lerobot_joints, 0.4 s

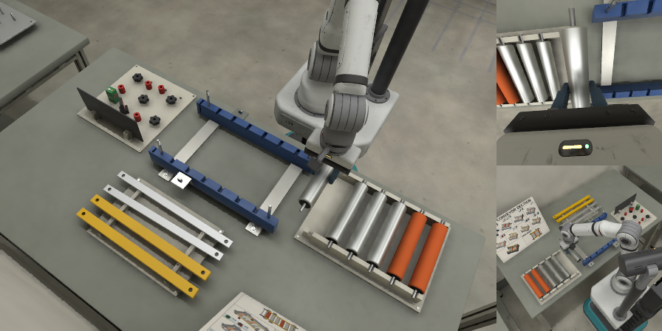R joints -26 5 121 0 54 24, 414 173 975, 0 1 -100, 2 -100 -1, 37. Torso joints 416. Base. Camera 910 269 1722, -46 -29 -84, -56 83 2
{"j1.pos": -25.8, "j2.pos": 4.5, "j3.pos": 120.9, "j4.pos": 0.5, "j5.pos": 54.4, "j6.pos": 24.1, "grip.pos": 34, "t1.pos": 416.1, "forward.pos": 0.0, "left.pos": 0.0, "turn_left.pos": 0.0}

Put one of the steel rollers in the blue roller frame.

{"j1.pos": -12.1, "j2.pos": 2.6, "j3.pos": 121.7, "j4.pos": 0.2, "j5.pos": 55.6, "j6.pos": 10.6, "grip.pos": 25, "t1.pos": 416.2, "forward.pos": 0.0, "left.pos": 0.0, "turn_left.pos": 0.0}
